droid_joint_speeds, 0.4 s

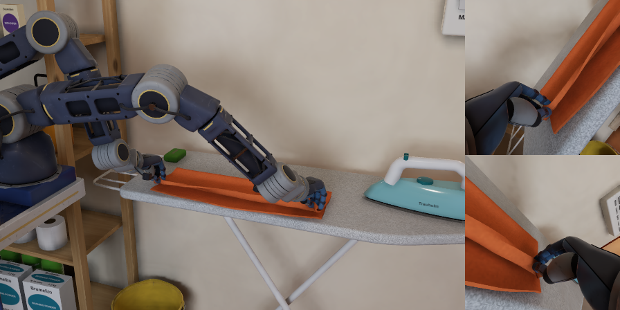R joints 85 74 15 64 82 39 -129, 502 -776 907, 40 -16 -90, 84 -34 43, 0, tips 14 38 101, 19 48 105, 8 48 106, -10 41 103. L joints -66 57 9 108 72 -60 -20, 497 -324 907, 37 -5 -93, -92 14 -37, 0, tips 13 -40 102, 19 -51 106, 0 -47 105, -10 -41 102. Torso joints 630. Camera -602 -962 1465, 88 32 -36, 35 -94 0

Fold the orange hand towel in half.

[0.00, 0.00, 0.00, 0.01, 0.00, 0.00, -0.01, 1.00, 0.000, 0.000, 0.000, 0.000, 0.000, 0.000, 0.000, 0.000, 0.000, 0.000, 0.000, 0.000, 0.00, 0.00, 0.00, 0.00, -0.01, 0.00, 0.01, 1.00, 0.000, 0.000, 0.000, 0.000, 0.000, 0.000, 0.000, 0.000, 0.000, 0.000, 0.000, 0.000, 0.000]
